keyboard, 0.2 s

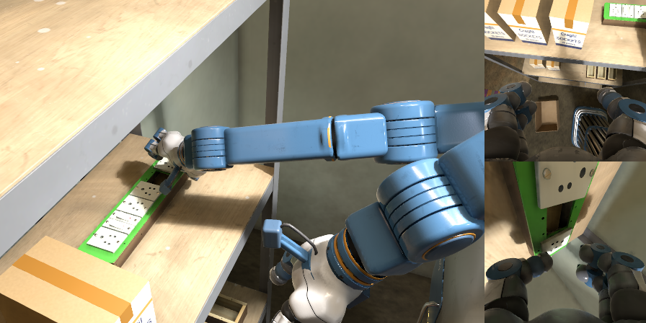R -146 602 797, -44 59 67, -72 -68 12, 30, tips 0 -27 108, 15 25 109, -16 25 109. L 41 465 327, -56 82 11, 20 0 98, 84, tips 0 54 116, 15 -53 117, -15 -52 117. Camera 674, 0 61 79, 100 0 0

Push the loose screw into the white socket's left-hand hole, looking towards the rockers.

R> a2 f2 w2 k4 q1 l2
